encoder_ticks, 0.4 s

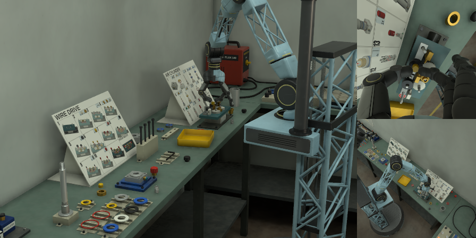R joints 3 28 -25 114 17 41 110, 602 -229 101, 1 0 -100, -85 -53 -1, 12, tips 0 -21 159, 30 96 176, 0 14 161, -30 95 176. Torso joints 479. Base. Camera -812 2098 809, 55 -78 -28, -82 -57 -1
2077,2362,1764,3347,2244,2517,3303,12,0,-21,159,30,96,176,0,14,161,-30,95,176,479,0,0,2048

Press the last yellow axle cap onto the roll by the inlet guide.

2074,2355,1760,3345,2240,2525,3307,14,0,-21,158,30,119,162,0,17,160,-30,119,162,479,0,0,2048
